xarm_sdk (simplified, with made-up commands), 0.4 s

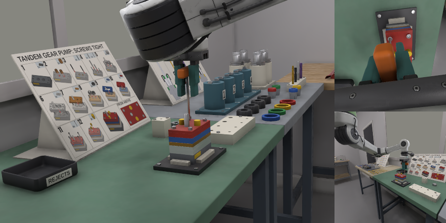R 658 -277 998, 0 0 -100, -95 32 0, 21. Base. Camera 612 724 1169, 10 -97 -21, -99 -8 -6
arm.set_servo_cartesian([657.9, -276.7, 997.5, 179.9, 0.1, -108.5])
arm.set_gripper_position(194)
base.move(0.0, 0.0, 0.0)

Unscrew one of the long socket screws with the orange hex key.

arm.set_servo_cartesian([658.4, -276.6, 1004.6, 180.0, 0.1, -124.5])
arm.set_gripper_position(1)
base.move(-0.2, 0.0, 0.0)
